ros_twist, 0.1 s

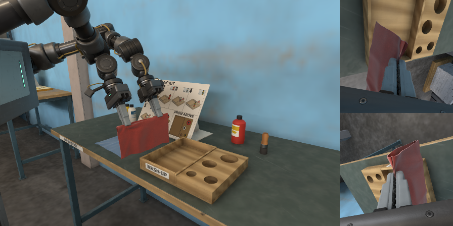R 520 -114 185, 28 -44 -86, -46 72 -52, 3. L 637 -38 186, 27 -44 -85, 45 -72 52, 3. Base. Camera 564 -794 401, 15 95 -27, 99 -16 -2

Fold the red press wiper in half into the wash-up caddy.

right_twist: {linear: {x: 0.000, y: 0.000, z: 0.000}, angular: {x: 0.00, y: 0.00, z: 0.00}}
right_gripper: {position: 0.004}
left_twist: {linear: {x: 0.000, y: 0.000, z: 0.000}, angular: {x: 0.00, y: 0.00, z: 0.00}}
left_gripper: {position: 0.003}
cmd_vel: {linear: {x: 0.000, y: 0.000}, angular: {z: -0.64}}
